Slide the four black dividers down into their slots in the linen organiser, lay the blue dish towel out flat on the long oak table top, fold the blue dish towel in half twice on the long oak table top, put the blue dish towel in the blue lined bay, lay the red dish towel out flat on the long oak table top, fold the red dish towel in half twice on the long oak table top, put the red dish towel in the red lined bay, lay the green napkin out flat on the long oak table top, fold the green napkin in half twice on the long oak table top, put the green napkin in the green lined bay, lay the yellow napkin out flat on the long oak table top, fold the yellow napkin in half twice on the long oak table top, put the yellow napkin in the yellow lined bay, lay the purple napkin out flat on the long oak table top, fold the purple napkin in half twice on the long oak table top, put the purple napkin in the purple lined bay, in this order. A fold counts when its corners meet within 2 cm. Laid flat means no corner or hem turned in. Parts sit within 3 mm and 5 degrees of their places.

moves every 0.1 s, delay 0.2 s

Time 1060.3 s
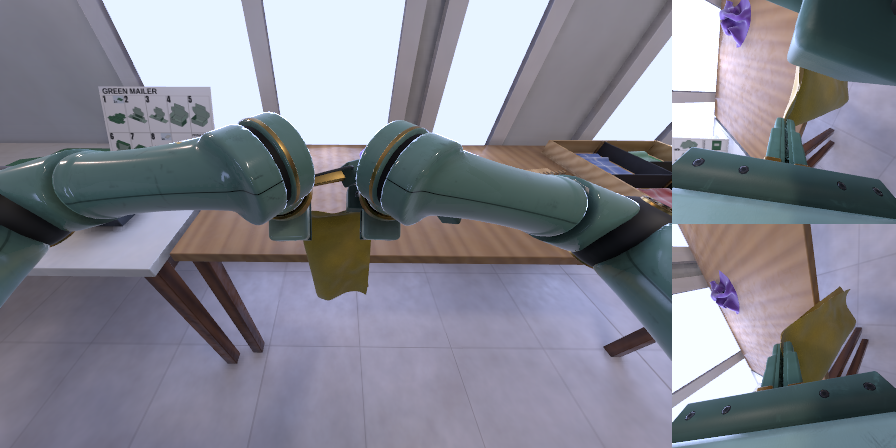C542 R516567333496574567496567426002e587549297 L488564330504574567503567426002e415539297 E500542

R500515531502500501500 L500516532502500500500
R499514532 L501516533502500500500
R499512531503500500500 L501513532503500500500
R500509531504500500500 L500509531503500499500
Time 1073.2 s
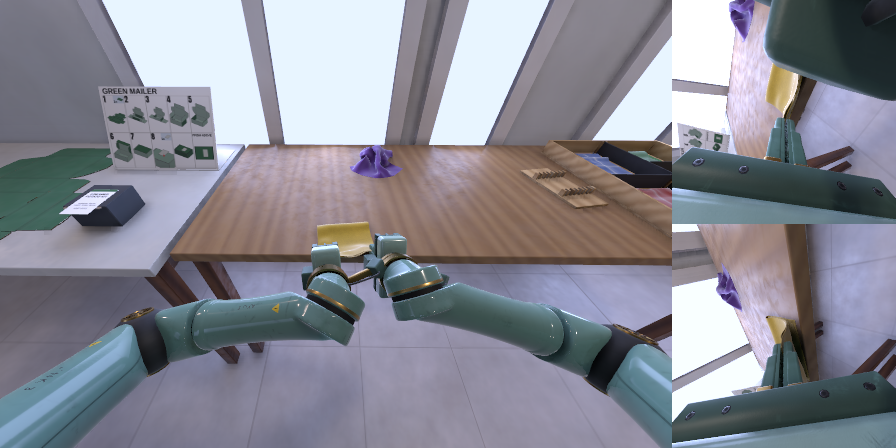C542 R524599338489553584501585447002e598586275 L497599332494553585509585447002e430590283 E500542

R498490520496500499500 L497491520496501499500
R498490520496500499500 L498490521496500499500
R498490520496499500500 L498489522496500500500
R499489521496499500500 L497489522496500500500e498482511
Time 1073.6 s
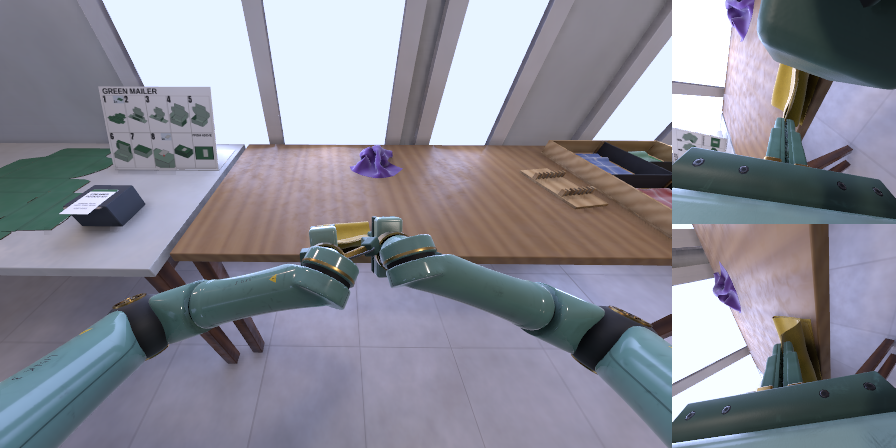C542 R523596347489558581501582442002e596582280 L496595340495558581510581443002e429585286 E500542

R498490523 L497489523497500499500
R496490525498500500500 L497489525
R497489526 L497488526499501500500
R497489526499500500500 L497488525499501500500
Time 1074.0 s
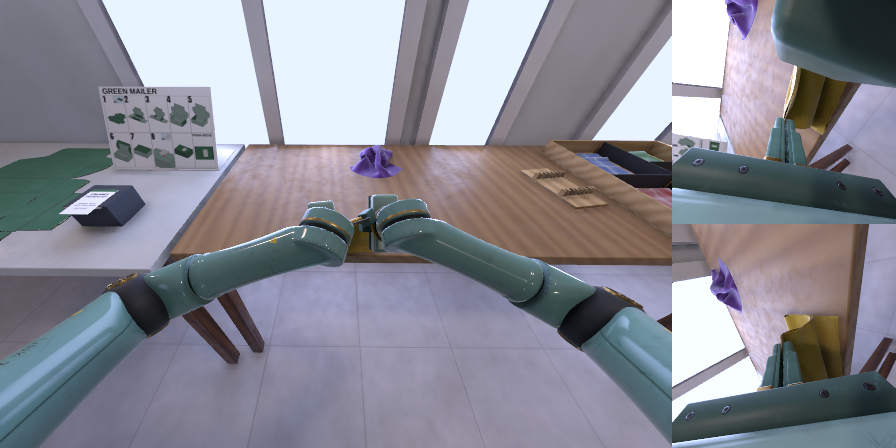C542 R522592357489562578502579438002e593577285 L495591351495562578510578439002e430578291 E500542

R498489526499500500500 L497489525499500500500
R498489526499500500500 L496490525499500500500
R499490524 L497491524
R499492522 L498493521
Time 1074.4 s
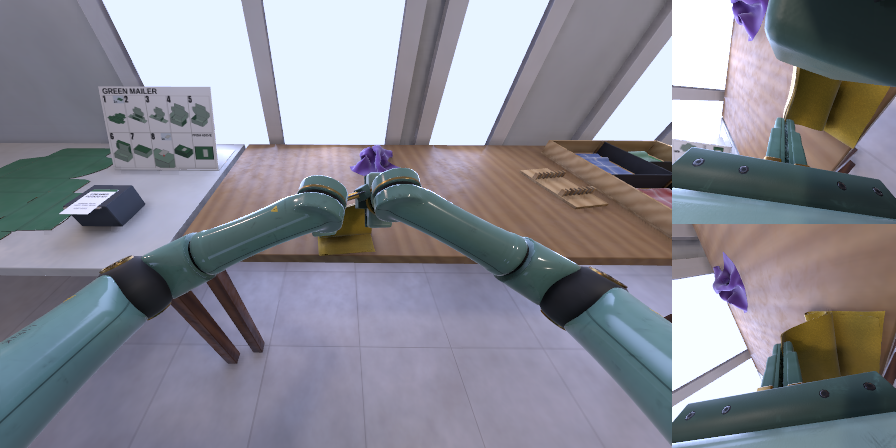C542 R521587369489564576502577436002e587572290 L493586362495564577510577437002e430571294 E500542

R498495520 L498496520
R498497518500500500500 L498497519500500500500
R499501512 L499501512499500500500
R500505504499500500500 L501506503498501499500
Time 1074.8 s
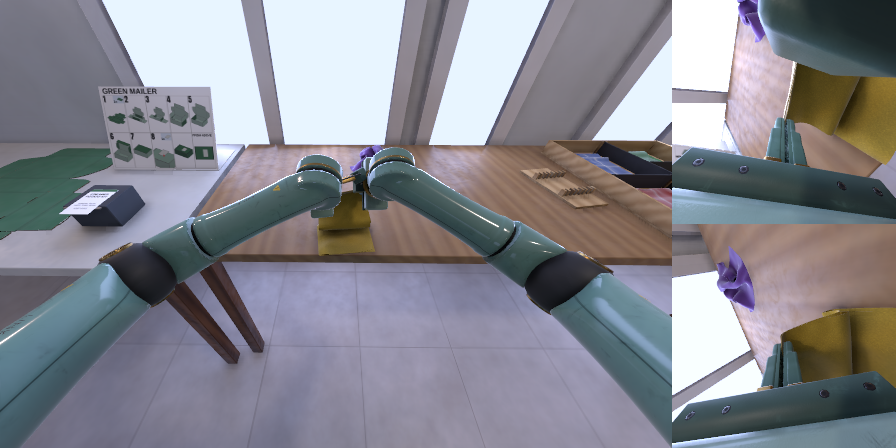C542 R520585378489564576502577436002e582568294 L492584372495564577510577437002e432567296 E500542

R500511493498500500500 L502511492498501499500
R501515485497500499500 L503514483497500500500
R502517481496500499500 L503516480496500500500
R503516480496500500500 L503516481497500500500
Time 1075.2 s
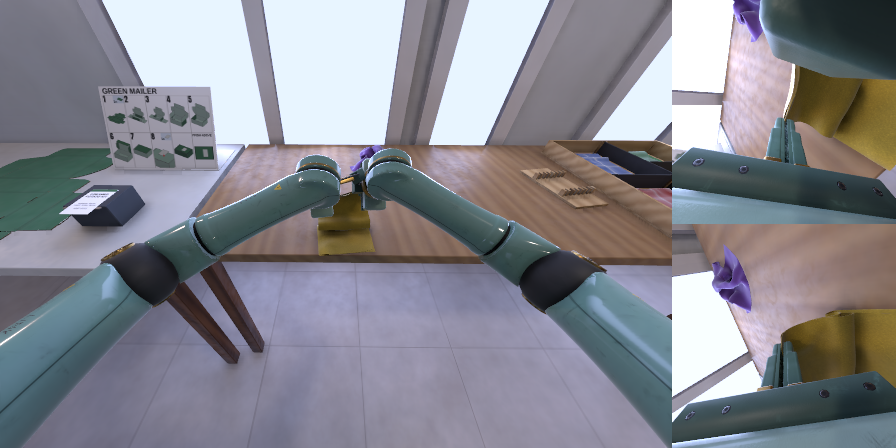C542 R520589379489566575502575434002e581568294 L493588372497566575510575434002e433567296 E500542

R502514480498500500500e511507493 L502514481e496508496
R501511481501500500500 L502511481
R502510481502500500500 L502511481501500500500
R502510481502500500500 L503511481503500500500
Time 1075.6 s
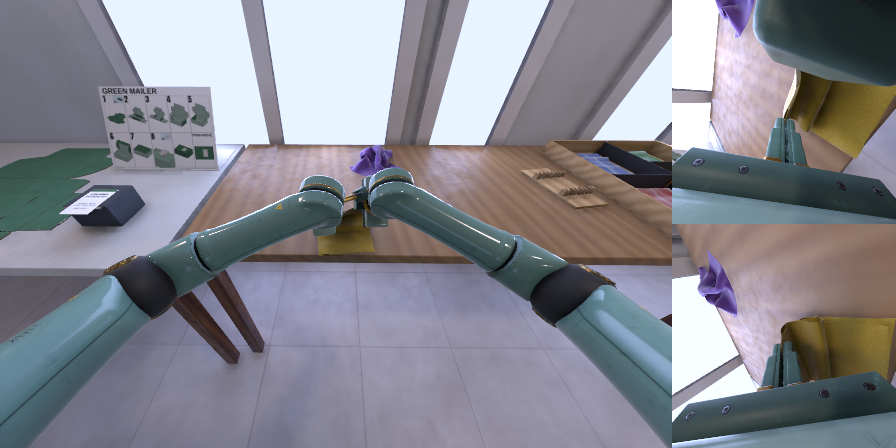C542 R521595370489568573503573432002e585572291 L494594364497568573510573432002e432572294 E500542

R502508482504500500500 L502509483505499501500
R502507484507500501500 L501507486507499501500
R502507487509501501500 L501506487509500501500
R502507488510501501500 L501506488510500501500
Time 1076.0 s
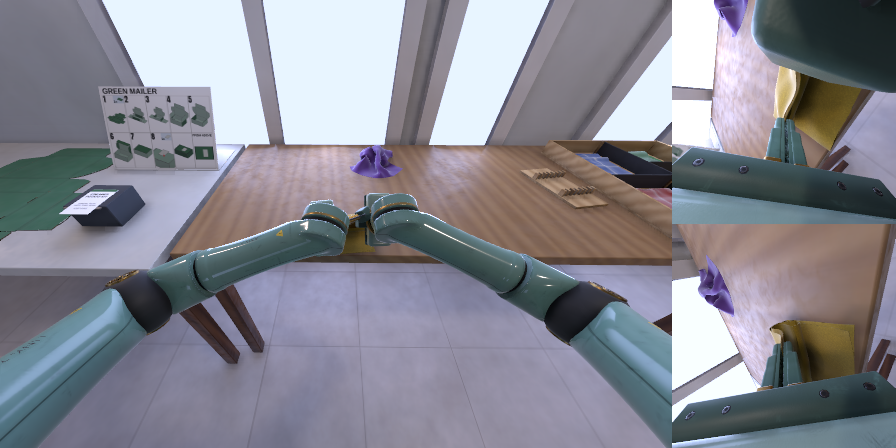C542 R522599362489564576502577436002e589577287 L495599356496564577510577437002e430577291 E500542

R501506489511500501500 L501506489511499501500
R500506490511500501500 L501506490511499501500
R500506492511501501500 L501505492511499501500
R500505493512501501500 L501505494511499501500
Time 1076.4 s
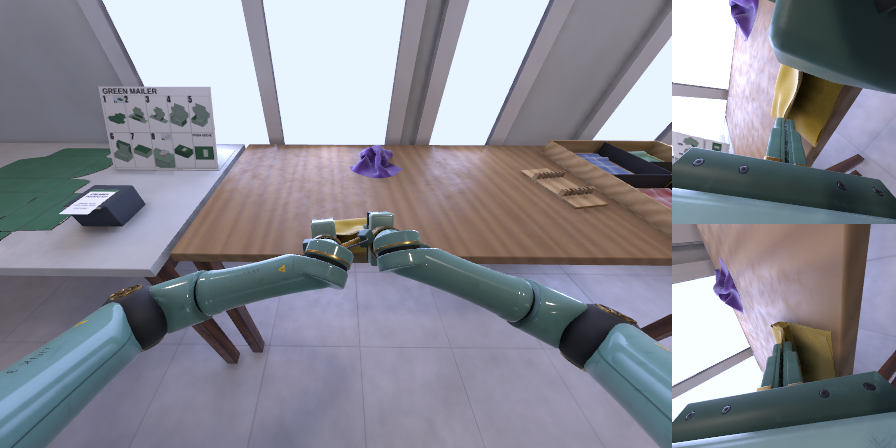C542 R522602357489551585501586448002e593583281 L495602351494551586510586449002e428582288 E500542

R500504494511500501500 L501504495511500501500
R500504495510500501500 L501505495510500501500e499503498
R500503497508500501500 L500504496508500501500
R501502498505501500500 L500502498505500501500
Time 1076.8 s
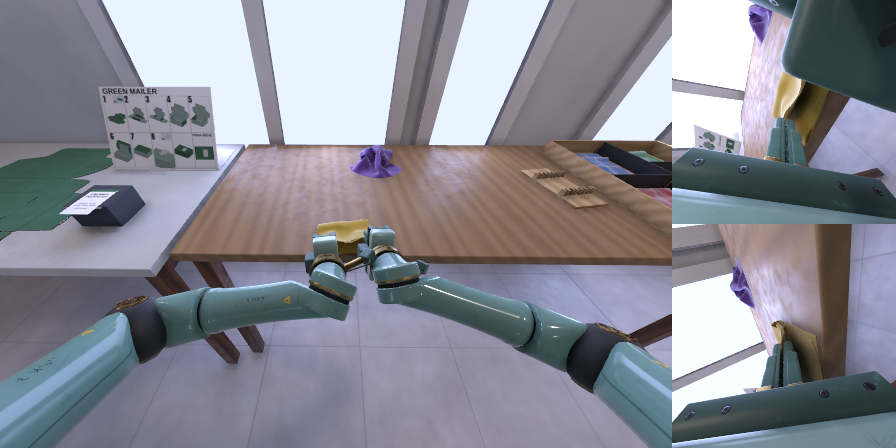C542 R522604355489537592499593463002e595588276 L496604349493537593509593464002e428586286 E500542

R500501499502500500500
R500500499501500500500
hold
hold
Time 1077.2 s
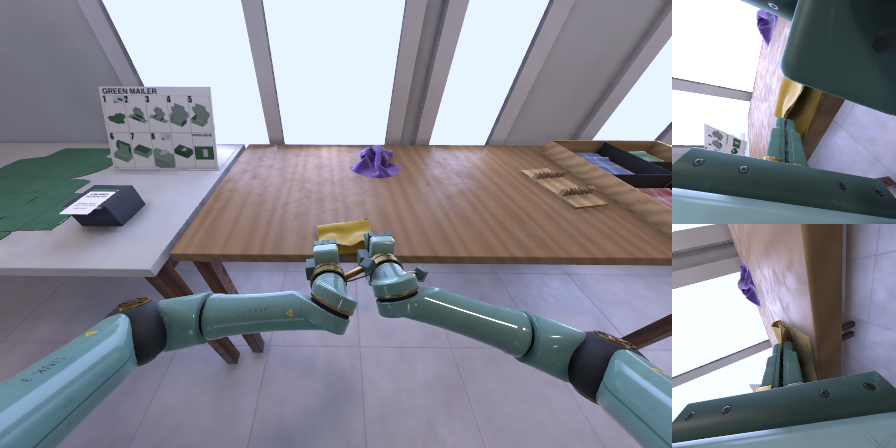C542 R522605354489531595498595469002e595590274 L496605348493531595508595470002e428586285 E500542

hold
hold
R499497501499500500500 L499497501499500500500
R499495503497500500500 L499495503497500500500
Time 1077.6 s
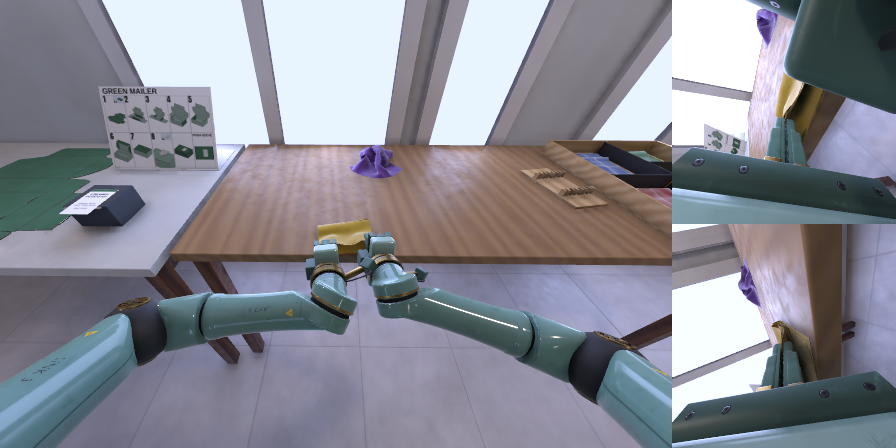C542 R523606354489531595498595469002e595590274 L496605348493531595508595469002e428586285 E500542

R500493506494500499500 L499493506494500499500
R500490509491500499500e499486513 L499491508491500499500
R500488510490499499500 L499489509490500499500
R499488510489499499500 L499488509490501499500
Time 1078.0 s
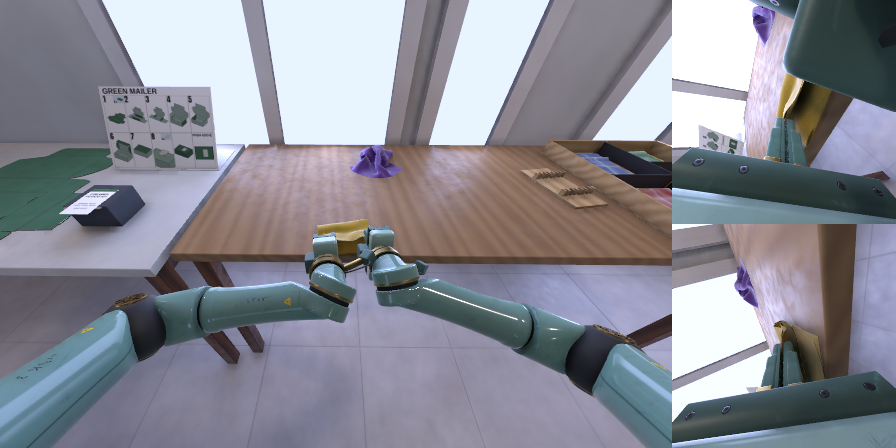C542 R522603356489537592499593463002e595588276 L495603350493538592509593463002e428585286 E500542

R499488510489500499500 L499489510489501499500
R498488511489500499500 L498489512489500499500
R498488512491500499500 L498488513491501499500
R497487513493500500500 L498485515493501499500
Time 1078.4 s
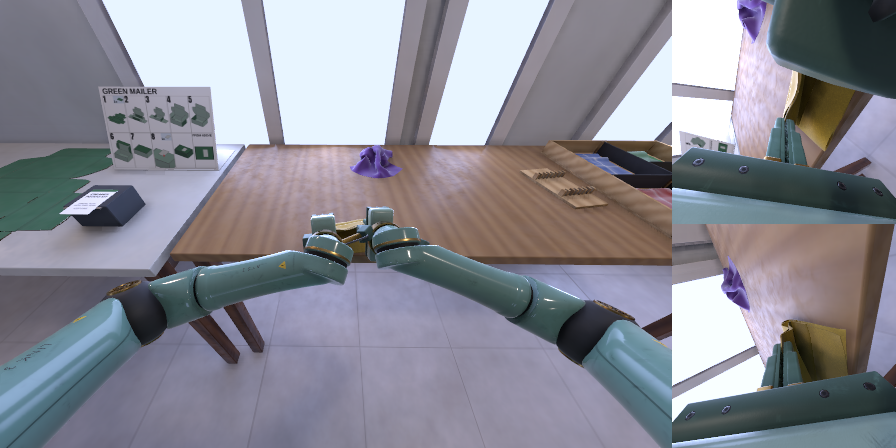C542 R522599361489551585500586448002e593582282 L495598355494552585509585448002e428580289 E500542

R497485516495500500500 L498484519495501499500
R497485519496501500500 L498484522497502500500
R497485521 L497485524498502500500
R496486521498501500500 L496486524498502499500e501482508
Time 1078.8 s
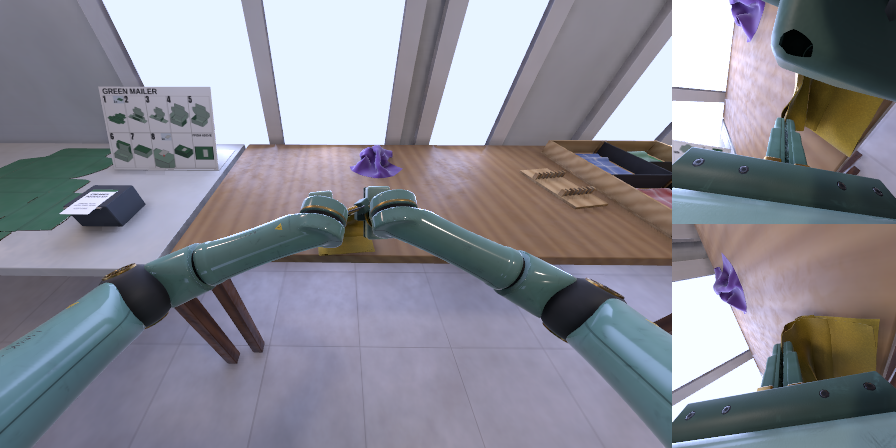C542 R521593368490560580501580440002e588576288 L494592363496560580509580440002e430574293 E500542

R497487521498501500500 L496486523498502499500e501482508
R497488521498502500500 L495487523498501500500
R497490519 L496489522499501500500
R498491517500501500500 L497490520500502500500
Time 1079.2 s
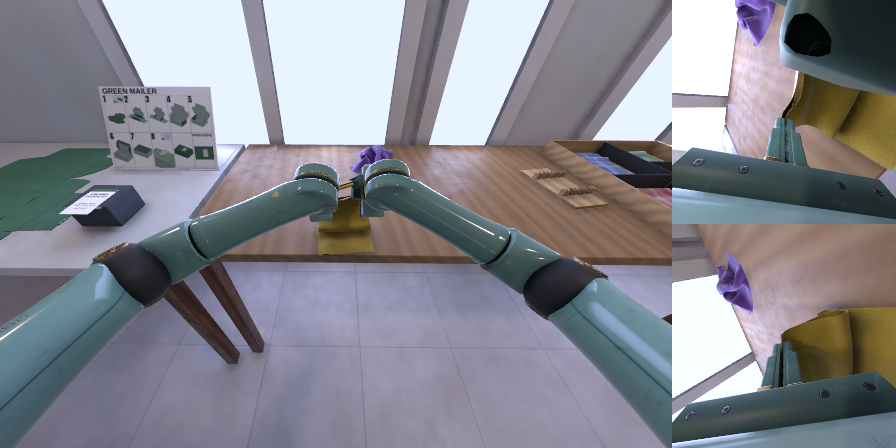C542 R520587377491563577500578437002e582570293 L492586373498563578508578437002e430567296 E500542

R499493514 L497492519
R498494512501502500500 L498494519501502500500
R499496511 L499495518
R498496511501501500500 L499495517501501500500
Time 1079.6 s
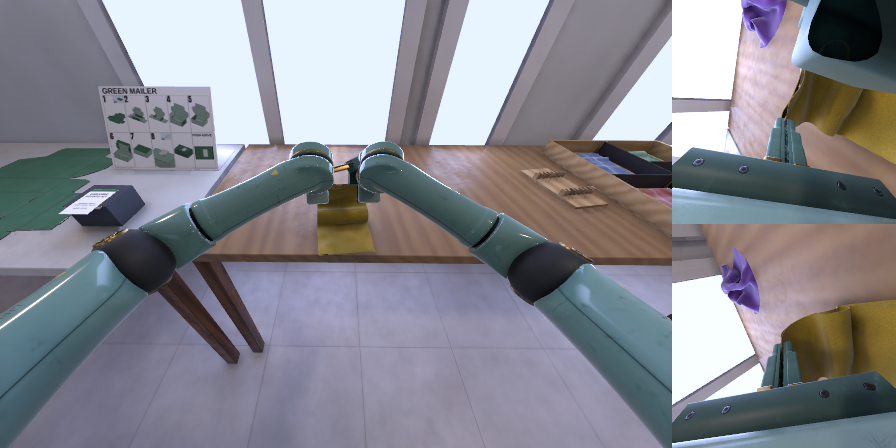C542 R519584385493563577499577437002e576566296 L491583383500564577507577437002e433562298 E500542

R499496511501502500500 L499496518501501500500
R499496511501502500500 L499496518502502500500
R499496510502501500500 L499496517
R499496509502501500500 L499496515501501500500
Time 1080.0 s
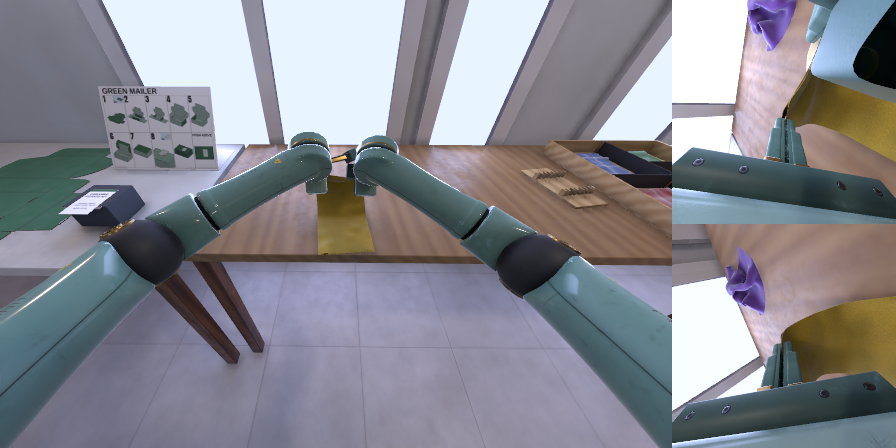C542 R518583390495562578497578438002e572563297 L491581391501563578505578437002e437558299 E500542

R499497507 L499496512501501500500
R499498505500501500500 L498497508
R500498502
hold
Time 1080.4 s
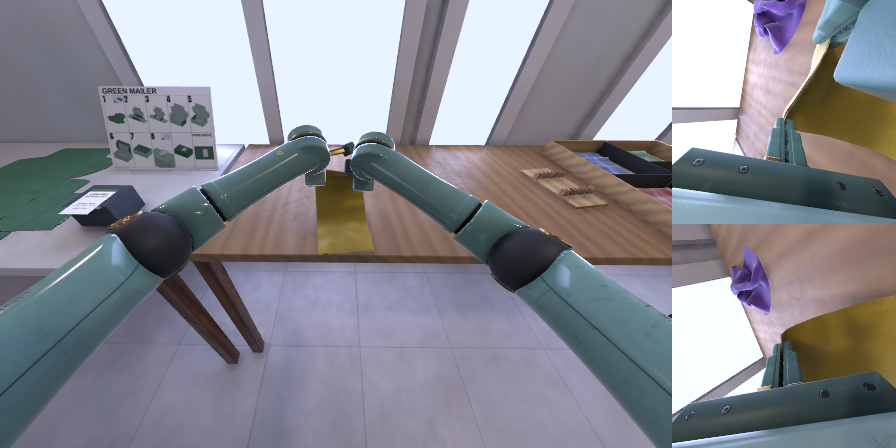C542 R517582394496561579496579439002e568561298 L490580397503562579504579438002e440556300 E500542

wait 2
L500500500500500500500
hold
R500500498 L500499498
R500501496499500500500 L500501495
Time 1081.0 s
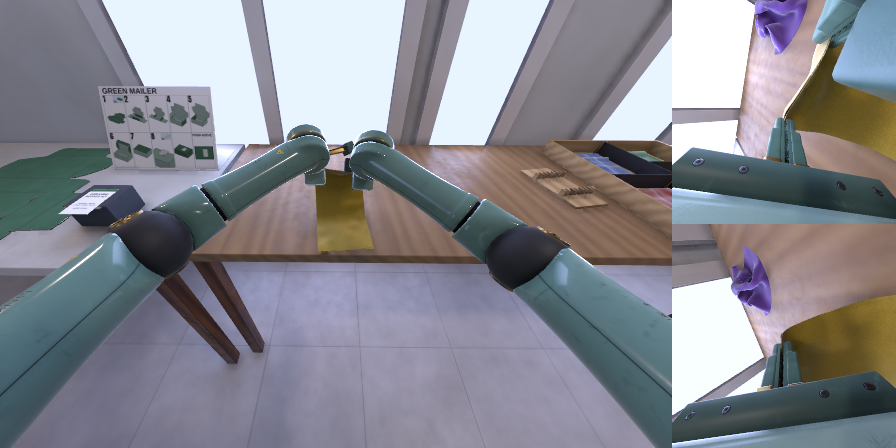C542 R517582395497561579496579439002e568561298 L490580398503561579504579439002e441555300 E500542

R501503493 L500503491498500500500
R502505488497500500500 L500506483497500500500
R502508484496500500500 L501509477496500500500
R502509482495499500500 L501511474495500500500e486508497
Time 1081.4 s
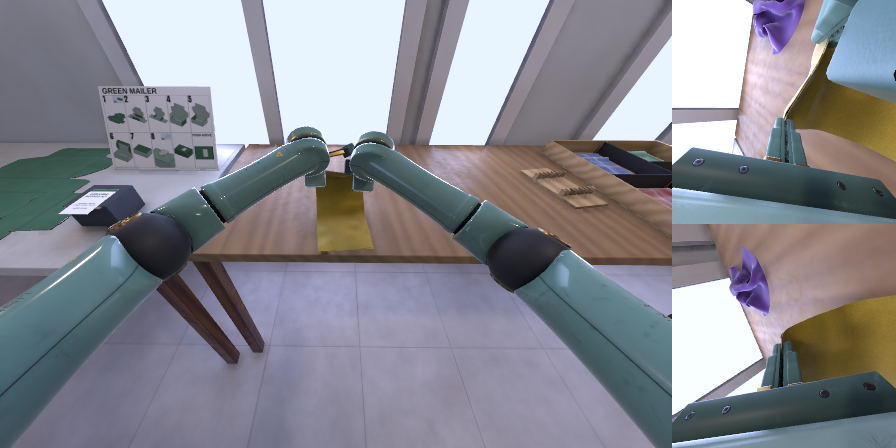C542 R518583393497562579496579438002e569562298 L490581396503562578504578438002e440556300 E500542

R502511482495499500500e510505497 L501512473495500500500
R502513481496500500500e510506496 L503512473495501500500
R502513480496500500500 L503513474495501500500
R503513479496500500500 L503514474496500501500
